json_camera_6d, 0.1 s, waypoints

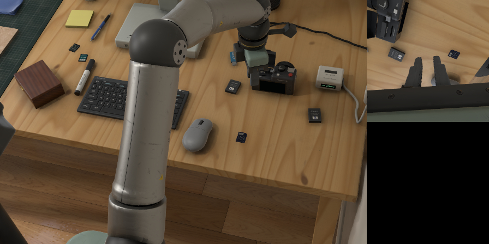R 175 -113 1427, 9 63 77, 16 76 -63, 19. Camera 1934, -10 -62 -78
{"arm": {"position": [0.175, -0.113, 1.427], "rotation": [0.983, -0.183, 0.031, 0.162, 0.758, -0.631], "gripper": 0.019}}

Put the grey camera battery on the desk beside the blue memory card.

{"arm": {"position": [0.189, -0.146, 1.447], "rotation": [0.994, -0.011, -0.113, -0.062, 0.782, -0.620], "gripper": 0.019}}
